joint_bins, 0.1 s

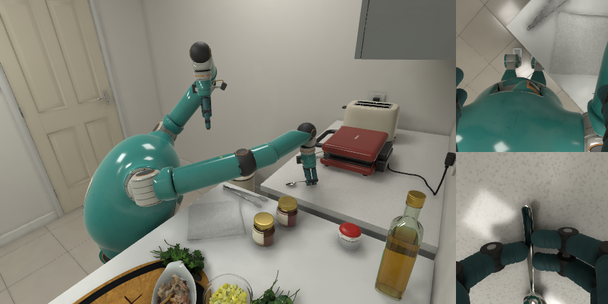R joints 123 27 -75 32 -91 91 -53, 705 -78 13, 12 0 -99, -10 -100 -1, 2, tips 0 -12 130, 12 8 131, -12 7 130. L joints 160 37 -61 81 -46 115 7, 302 -38 322, 0 0 -100, 0 -100 0, 126, tips 0 75 145, 12 -74 147, -12 -74 147. Torso joints 374. Camera 304 -970 614, 6 90 -43, 99 -10 -7

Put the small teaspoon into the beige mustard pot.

130 135 128 138 128 131 132 0 128 128 128 128 128 128 128 128 128 128 128 128 128 128 128 128 255 128 128 128 128 128 128 128 128 128 128
